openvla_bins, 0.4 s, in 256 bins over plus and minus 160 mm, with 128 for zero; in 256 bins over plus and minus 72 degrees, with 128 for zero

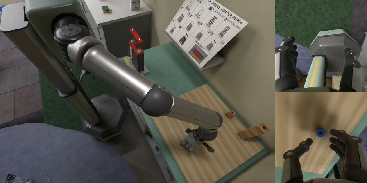R 298 293 769, -2 51 86, -66 64 -39, 45, tips 0 -33 145, 23 31 146, 0 30 146, -23 31 146. L -573 -148 1504, -12 65 75, 97 -8 22, 126, tips 0 76 145, 23 -74 147, 0 -74 147, -23 -74 147. Base. Camera 1701, 2 -51 -86

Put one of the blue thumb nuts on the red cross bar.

128 132 134 128 128 128 92 128 128 128 128 128 128 128 128 128 128 128 128 128 128 128 128 128 128 255 128 128 128 128 128 128 128 128 128 128 128 128 128 128 128
